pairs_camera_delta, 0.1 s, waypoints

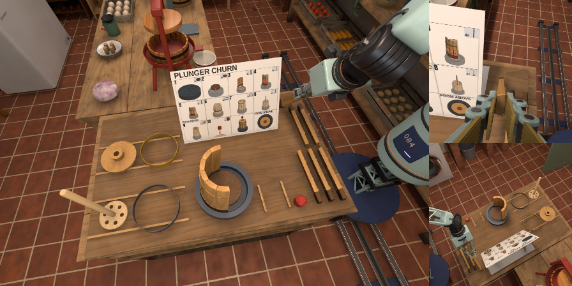R 322 -182 749, -7 -1 100, 99 -15 6, 15. Camera 1593, -2 -51 -86

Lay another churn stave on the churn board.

position x=+6 y=+78 z=+24 rotation rx=-8.1 ry=+4.9 rz=-6.1 grip=-15
